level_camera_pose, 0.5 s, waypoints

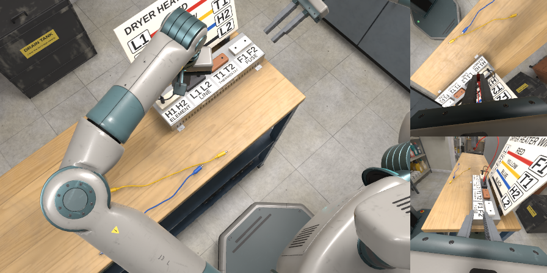R 208 897 666, -72 53 -46, -54 0 84, 28. L -66 774 415, -10 99 11, -99 -9 -11, 11. Base. Camera 1008, 0 94 34, 100 0 0
R552724417428553454446500584028 L483694354490599511401491489011 B500500500

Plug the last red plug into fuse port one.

R558725421429553454446500584028 L501690377483592536404492473000
